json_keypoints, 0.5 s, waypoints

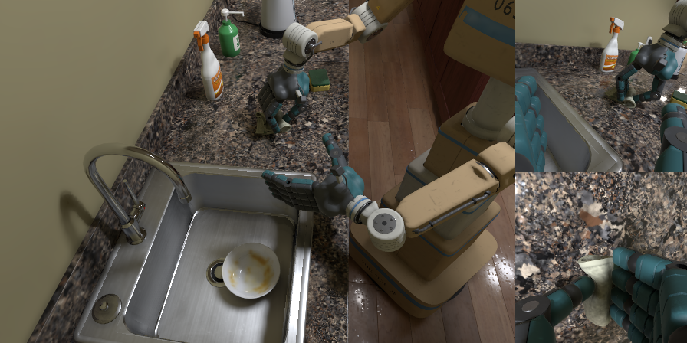R 474 -420 905, 22 -8 -97, 91 -35 24, 21, tips 0 -22 177, 43 25 182, 14 25 182, -14 25 182, -43 25 182. L 595 -168 989, 0 -99 -11, -97 -2 23, 156, tips 0 97 180, 43 -93 183, 14 -93 183, -14 -93 183, -43 -93 183. Camera 974 258 1650, -32 -56 -77, -81 58 -8
{"right": {"points": [447.0, -409.6, 1021.9, 455.0, -412.3, 900.4, 492.4, -426.8, 910.2], "thumb": [0.0, -22.3, 177.3], "index": [42.7, 24.8, 182.4], "middle": [14.2, 24.8, 182.4], "ring": [-14.2, 24.8, 182.4], "little": [-42.7, 24.8, 182.4]}, "left": {"points": [595.3, -48.3, 1002.3, 509.0, -169.6, 1009.2, 680.8, -165.7, 969.2], "thumb": [0.0, 96.6, 180.2], "index": [42.7, -93.4, 183.4], "middle": [14.2, -93.4, 183.4], "ring": [-14.2, -93.4, 183.4], "little": [-42.7, -93.4, 183.4]}}

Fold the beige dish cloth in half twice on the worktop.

{"right": {"points": [451.1, -411.3, 1020.4, 452.7, -411.7, 898.2, 495.5, -428.2, 907.8], "thumb": [0.0, -27.9, 180.1], "index": [42.7, 24.1, 182.9], "middle": [14.2, 24.1, 182.9], "ring": [-14.2, 24.1, 182.9], "little": [-42.7, 24.1, 183.0]}, "left": {"points": [595.1, -48.4, 1002.2, 508.8, -169.6, 1009.2, 680.6, -165.8, 969.1]}}
